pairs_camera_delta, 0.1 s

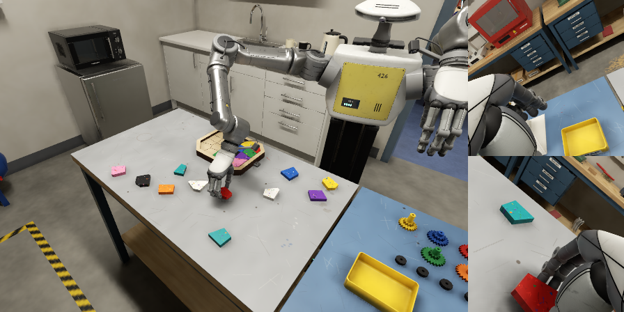R -42 125 953, -1 82 57, -58 46 -67, 40, tips 14 22 134, 26 77 135, 7 79 135, -11 43 67. L 432 -49 591, 0 81 58, 42 -53 74, 104, tips 9 10 133, 25 -112 135, 7 -113 135, -11 -113 131. Base. Camera 1543, 0 -81 -58

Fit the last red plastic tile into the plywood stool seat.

R: position x=+2 y=-38 z=+1 rotation rx=-0.8 ry=+10.2 rz=+7.2 grip=-15 thumb thumb_x=+1 thumb_y=+15 thumb_z=-3 index index_x=-1 index_y=-9 index_z=-2 middle middle_x=+0 middle_y=-8 middle_z=-2 ring ring_x=+0 ring_y=+0 ring_z=-3 | L: position x=+0 y=+0 z=+0 rotation rx=-0.1 ry=+0.0 rz=+0.0 | base forward=+0 left=+0 turn_left=+0.0
